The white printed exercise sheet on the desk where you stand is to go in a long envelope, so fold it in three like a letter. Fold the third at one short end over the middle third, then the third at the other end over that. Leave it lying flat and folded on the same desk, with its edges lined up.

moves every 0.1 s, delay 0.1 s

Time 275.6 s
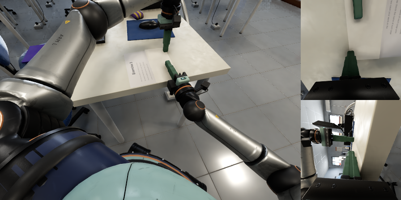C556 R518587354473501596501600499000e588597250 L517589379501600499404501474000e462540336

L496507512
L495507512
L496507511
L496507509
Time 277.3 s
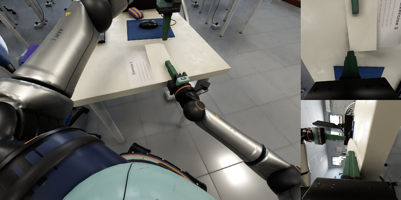C556 R518587353472501596501600499000e588597250 L515578383501600500404501473000e466535334

L504503486
L508504471
L511503462500499501500
L512505460
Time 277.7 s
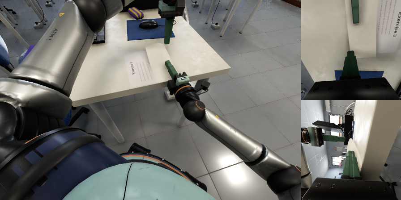C556 R518587353472501596501600499000e588597250 L518579372500600500404500473000e460535335

L509513467
L505521480
L503516491
L501506498
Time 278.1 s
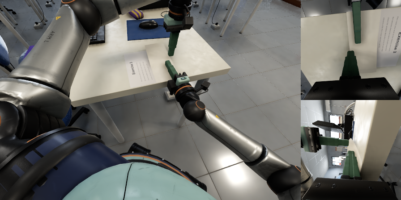C556 R518587353472501596501600499000e588597250 L521584362499600500404499472000e457538336

hold
hold
L500505501
L501509501
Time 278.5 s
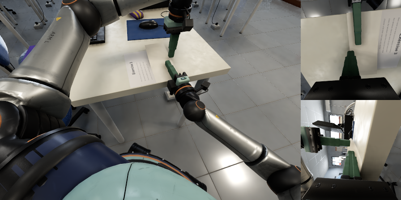C556 R518587353472501596501600499000e588597250 L521585362499600500404499473000e457539336

L501511502
L502510501
L501507501
hold
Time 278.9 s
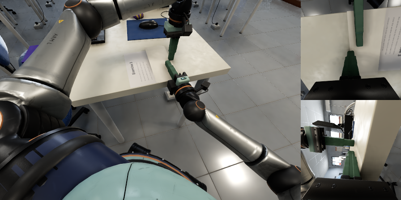C556 R518587353472501596501600499000e588597250 L522589362499600500404499472000e457540336

hold
hold
L500502501
L500504501
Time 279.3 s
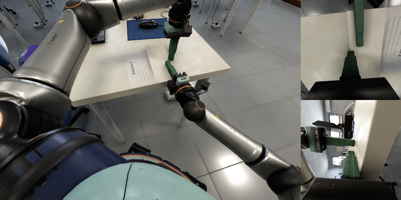C556 R518587353472501596501600499000e588597250 L522589362499600500404499472000e457540336

L500505501
L500506501
L500507501
hold
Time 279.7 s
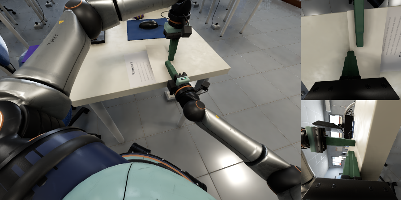C556 R518587354473501596501600499000e588597250 L522589362499600500404500472000e457541337

hold
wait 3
L500507502
L499506504
L498506507500500500500
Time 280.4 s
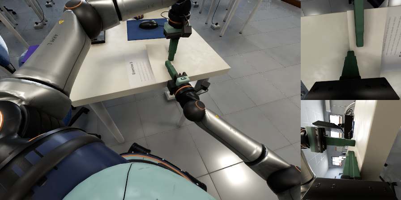C556 R518587354473501596501600499000e588597250 L522589362500600500404499473000e457541337

L498506510
L497507511
L497507510
L496507511
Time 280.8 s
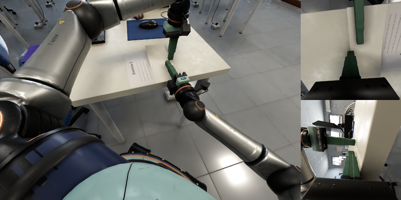C556 R518587354472501596501600499000e588597251 L521589364500600499404500473000e458541337

L496507511
L496507511
L496507511
L496507511
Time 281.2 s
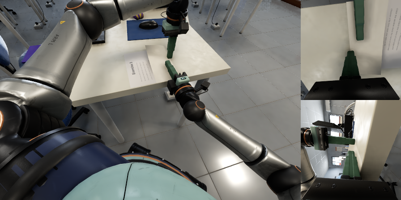C556 R518587354472501596501600499000e588597250 L520589367500600499404500473000e458541337

L496507512
L496507511
L496507511
L496507511
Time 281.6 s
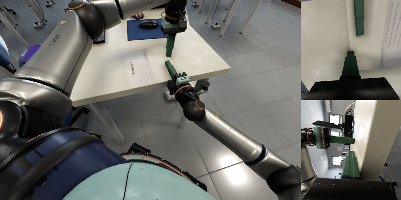C556 R518587354472501596501600499000e588597250 L520589370500600499404500473000e459541337

L496507511
L496507512
L496507512501500501500
L496507511
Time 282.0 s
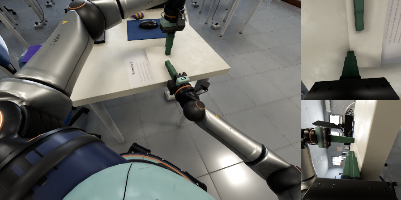C556 R518587354472501596501600499000e588597251 L519589373500600499404500473000e460541336

L496507511
L496506511
L496507511
L496507511
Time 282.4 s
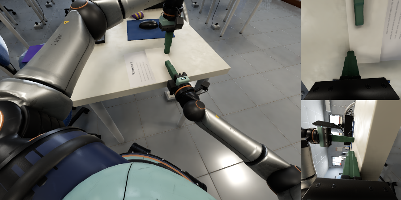C556 R518587354472501596501600499000e588597250 L518589376500600499404500473000e461541336

L496507511
L497507511
L496507511
L496507511
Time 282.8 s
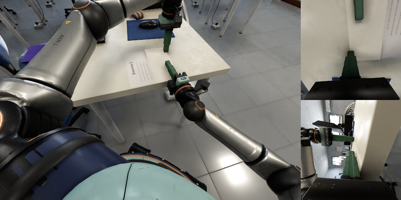C556 R518587354472501596501600499000e588597251 L517589378500600499404500473000e462541336

L496507511
L496507511
L496507512
L496507511
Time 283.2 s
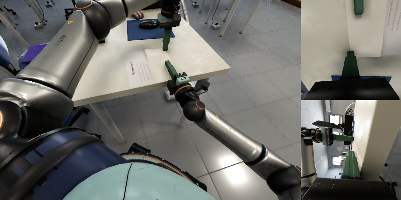C556 R518587354472501596501600499000e588597251 L516589381501600499404500473000e464541336

hold
hold
hold
L499497503
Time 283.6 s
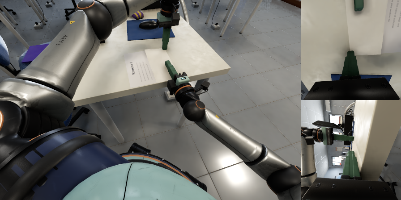C556 R518587354472501596501600499000e588597251 L516589382501600499404500473000e465540336

L498491504
L500484502
L500480502
L501480501
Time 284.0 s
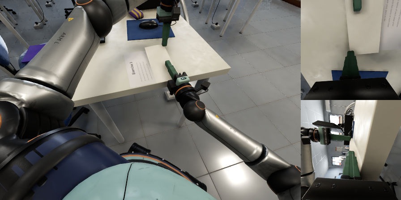C556 R518587353472501596501600499000e588597250 L516583383500600500404500473000e466537335

L501484501
L501492501
hold
hold
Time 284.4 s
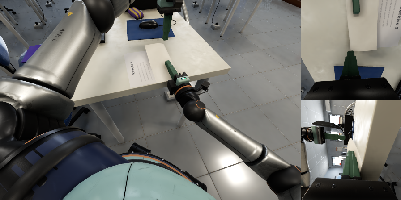C556 R518587353472501596501600499000e588597250 L516578383500600500404500473000e468535334

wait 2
L504502486
L508503471
L510504462
L511506459
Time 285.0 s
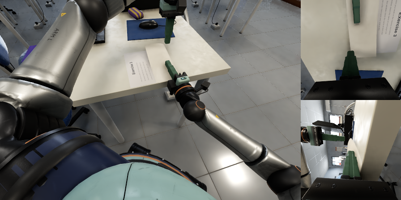C556 R518587353472501596501600499000e588597250 L519579372500600501404500473000e461535335

L508514468
L505521480
L503516490
hold
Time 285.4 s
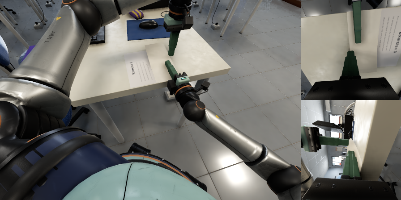C556 R518587353472501596501600499000e588597250 L521584362499600501404499473000e457539336

hold
hold
L499499509
L498498515
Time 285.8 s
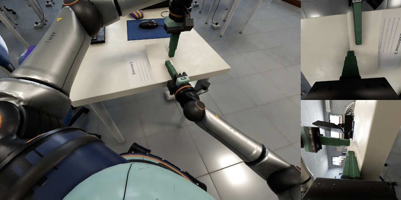C556 R518587353472501596501600499000e588597250 L521584363499600500404499473000e458538336

L500505512
L502513505
L503515502
L502514502
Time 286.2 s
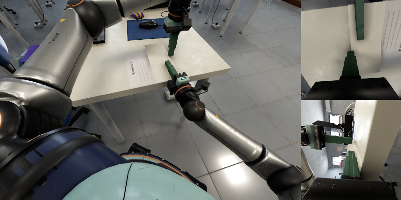C556 R518587353472501596501600499000e588597250 L522587366499600500404499473000e459540336

L501519502
L500523501
L500524501
hold
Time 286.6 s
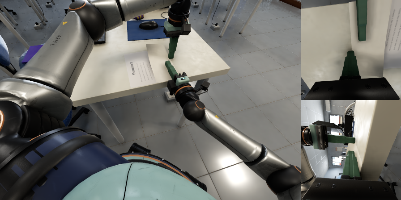C556 R518587354473501596501600499000e588597251 L522590367500600501404500473000e459541337

hold
R501517500
hold
hold
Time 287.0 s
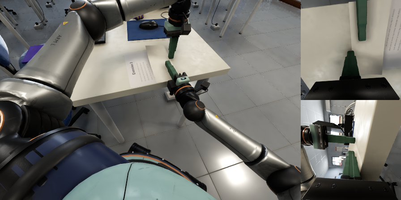C556 R518587354472501596501600499000e588597251 L522589367500600501404500473000e460541337

hold
hold
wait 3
L500502502
L498483505
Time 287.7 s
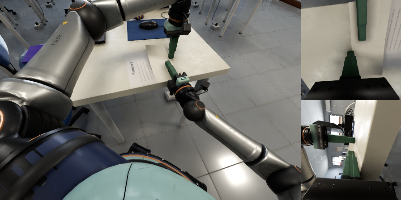C556 R518587354472501596501600499000e588597250 L522589366499600500404499473000e460541336

L494478514
L491489519
R501516500 L496507515
L501515507
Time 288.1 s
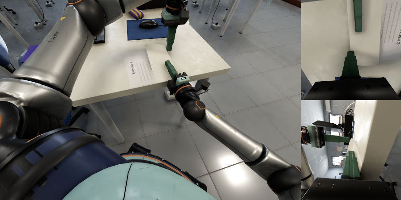C556 R518587353472501596501600499000e588597250 L519584372500600500404500473000e461538336

L503515502
L502514501
L502519501
L501523501
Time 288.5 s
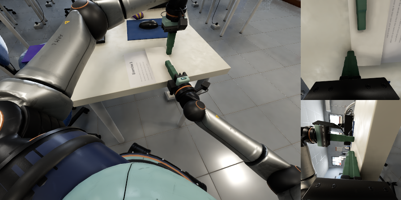C556 R518587354473501596501600499000e588597250 L520589373500600500404500473000e461541336

L500524501
hold
R501517500
hold
hold
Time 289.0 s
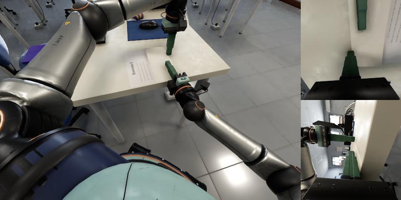C556 R518587354473501596501600499000e588597251 L520589373500600501404500473000e461541337

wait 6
L500502502
L498482505
L494478514
L491490520
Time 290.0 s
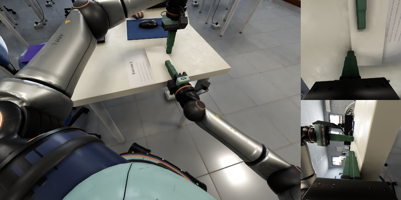C556 R518587353472501596501600499000e588597250 L519584374499600500404499473000e463538335

L495507516
L501514507
L503516502
L502515501
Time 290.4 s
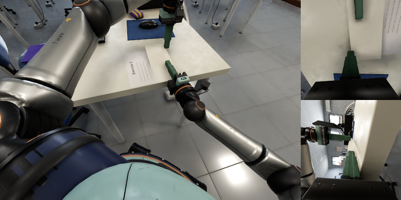C556 R518587353472501596501600499000e588597250 L518587379500600500404500473000e464540335

L501519501
L501523501
L501524501
hold
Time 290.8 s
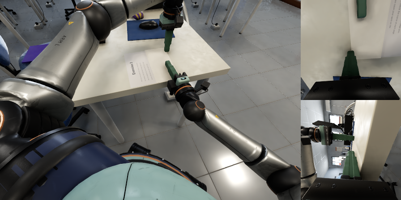C556 R518587354473501596501600499000e588597251 L519590379500600501404501473000e464541336

hold
hold
hold
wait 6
L500501502
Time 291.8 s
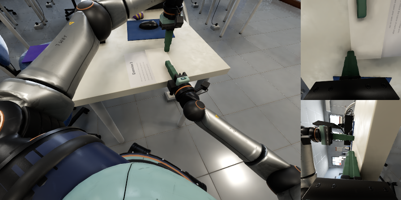C556 R518587354472501596501600499000e588597251 L519589379500600501404500473000e464541336

L499482504
L496478510
L493490514
L496507512
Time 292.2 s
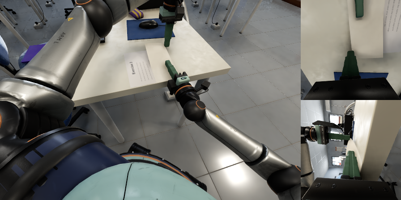C556 R518587354472501596501600499000e588597250 L517583381500600500404500473000e466538335

L501514505
L503515502
L502515502
L502519501
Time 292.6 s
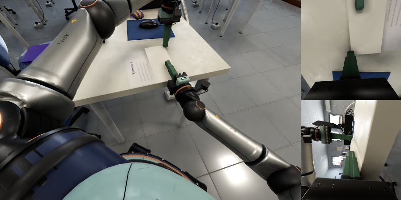C556 R518587353472501596501600499000e588597250 L517588383500600500404500473000e467540335

L501523500
L500523500
hold
hold
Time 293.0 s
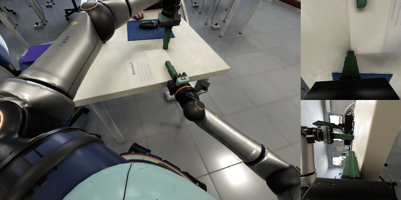C556 R518587354472501596501600499000e588597251 L517590384500600501404501473000e466541336

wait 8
L500513500
L501502501
L501490501
L500479501
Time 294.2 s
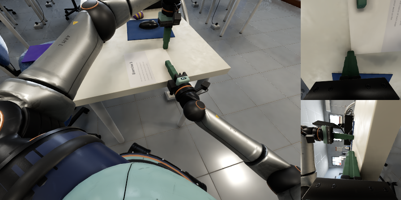C556 R518587353472501596501600499000e588597250 L517589383499600500404499473000e468540334

L500474501500500500500
L500477501
L501486501
hold
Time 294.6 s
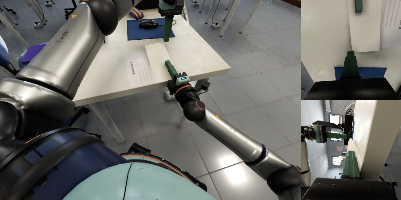C556 R518587353472501596501600499000e588597250 L517578383500600500404500473000e471535333

hold
L500502501
L500502500
L502503490
L505504476
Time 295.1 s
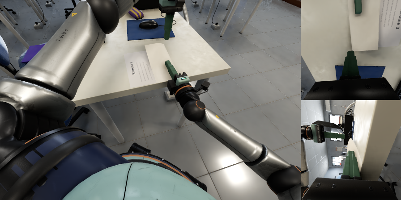C556 R518587353472501596501600499000e588597250 L517578383500600500404500473000e468535334

L507505464
R501516500 L508505458500500499500
L507511464
L505520475
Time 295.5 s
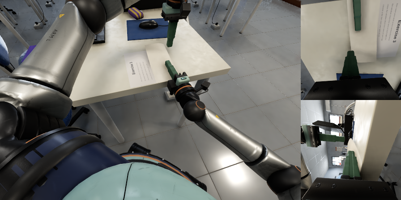C556 R518587353472501596501600499000e588597250 L520579367500600501404500473000e458537336

L503518488
L501509496
hold
hold
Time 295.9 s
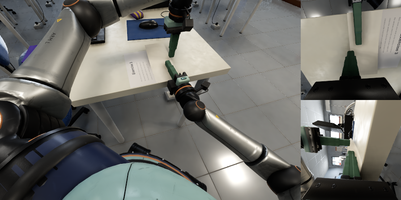C556 R518587353472501596501600499000e588597250 L521585362500600501404500473000e457539336

hold
L499488501
L494476500
L480480496
L466493493e464496500
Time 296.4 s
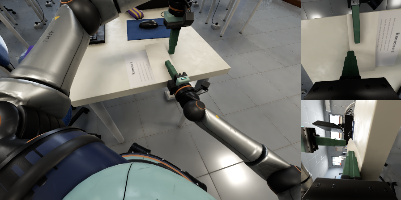C556 R518587353472501596501600499000e588597250 L519578361500600501404500473000e454536336

L458499492e455493497
L458501491e455494494
L458501490
L459503491
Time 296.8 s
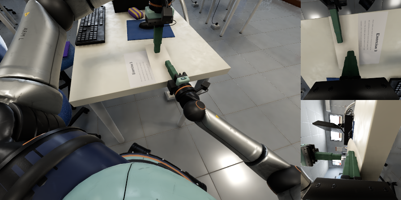C556 R518587353472501596501600499000e588597250 L501577357500600501404501473000e434535334

L464510492
L472518494
L484526497
L494529500498501500500
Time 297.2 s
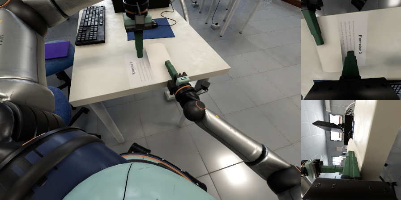C556 R518587353472501596501600499000e588597250 L487582353500600501404501473000e421539330

L500519501
hold
hold
hold
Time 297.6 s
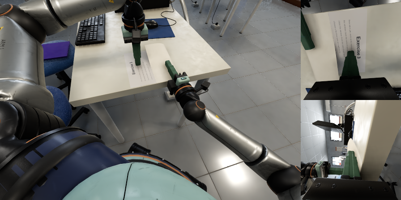C556 R518587353472501596501600499000e588597250 L486588353500600500404500474000e421541330

L500501501
hold
L500502501
L500503501
L500504501
L500504501
L500504501
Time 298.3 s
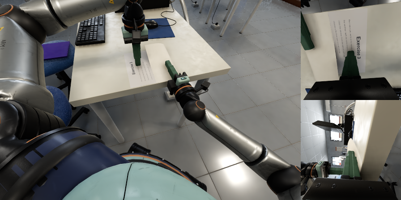C556 R518587353472501596501600499000e588597250 L486589353500600500404500474000e421542330

L500504501
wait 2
R500503501499500500500
R501503500 L500505501
R501499500500501501500 L500504500
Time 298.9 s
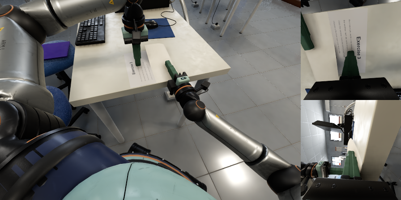C556 R518587353472502596501600498000e588596250 L486589353501600500404501474000e421542330

R500493500
R500488500 L500503500
R500488500
R500493500
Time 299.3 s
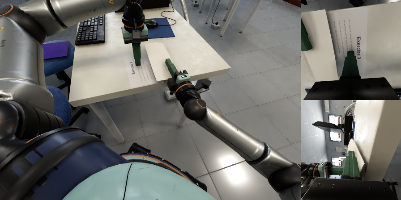C556 R518583353473502596500600498000e589594252 L486589353500600500404500474000e421542330

hold
hold
R500500500
R500499500
